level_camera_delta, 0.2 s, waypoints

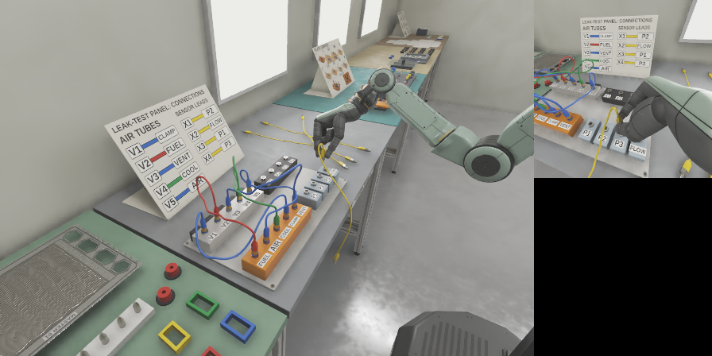R 164 428 799, -24 81 -54, -85 8 51, 0, tips 17 41 148, 22 66 151, 8 54 75, -13 51 67. Base. Camera 1410, -1 55 84, 100 2 0

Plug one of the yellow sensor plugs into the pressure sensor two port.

R500499501500500500500t506528490i506471487m500499501r500500500 B500500500
